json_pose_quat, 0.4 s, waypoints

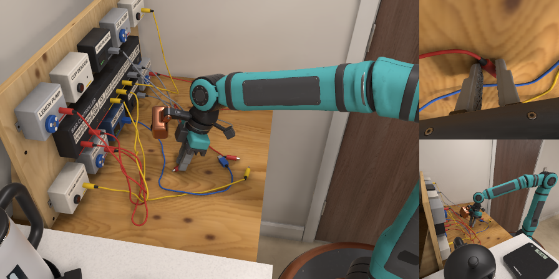R 497 -327 19, 37 3 -93, -8 100 0, 17. Camera 555 428 738, -13 -75 -65, -98 18 -1
{"arm": {"position": [0.497, -0.327, 0.019], "rotation": [0.191, -0.037, 0.981, 0.008], "gripper": 0.017}}

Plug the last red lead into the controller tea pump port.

{"arm": {"position": [0.502, -0.326, 0.018], "rotation": [0.188, -0.158, 0.969, 0.030], "gripper": 0.013}}
